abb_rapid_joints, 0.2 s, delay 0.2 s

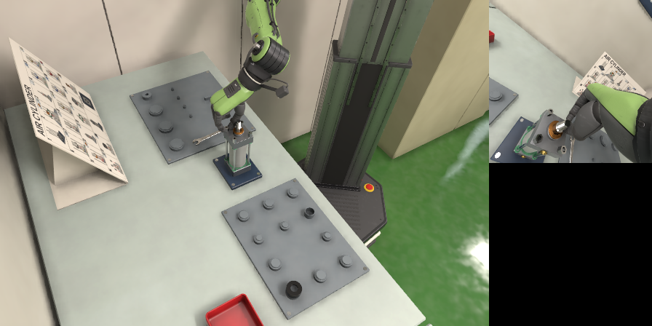R joints -12 38 109 -86 71, 371 -437 158, -9 -6 -99, 49 -87 1, 0, tips 15 37 123, 16 57 125, 7 45 64, -11 43 56. Torso joints 946. Base. Camera 1085 -334 881, -64 -5 -77, -11 99 3
MoveAbsJ [-12.5,38.4,108.8,-85.9,70.9], vmax, fine, tool0;
g_MoveTo 0.0;
Set_thumb [15.4,37.4,123.3];
Set_index [16.4,57.1,124.9];
Set_middle [6.6,44.8,63.5];
Set_ring [-10.7,43.4,56.2];
Set_torso [945.8];
Set_base [0.0,0.0,0.0];

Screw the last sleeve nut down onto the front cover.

MoveAbsJ [-12.4,38.4,108.8,-85.9,70.8], vmax, fine, tool0;
g_MoveTo 8.1;
Set_thumb [15.3,30.6,124.4];
Set_index [15.6,63.0,124.9];
Set_middle [6.6,44.8,69.5];
Set_ring [-10.7,41.7,62.2];
